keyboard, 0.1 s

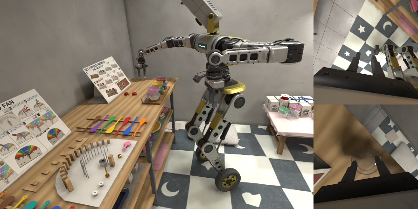R -191 499 1760, -10 99 12, 74 0 67, 53. L 226 386 786, 0 100 0, -9 0 100, 32. Base. Camera 552, -4 43 90, 100 9 0

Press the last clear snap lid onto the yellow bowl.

R> d5 r5 s14 x10
